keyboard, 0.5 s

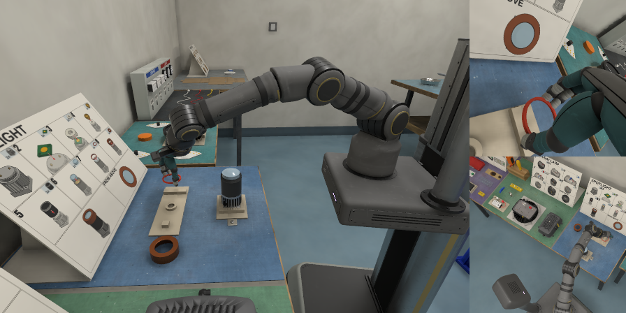R -181 377 611, 0 100 0, -60 0 80, 46, tips 13 9 105, 18 68 106, 3 68 105. Base. Camera 1256, 0 45 89, 100 0 0

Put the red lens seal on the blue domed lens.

> d11 r29 s5 q7 x16 thumb 0 3 -1 index -1 -2 -1
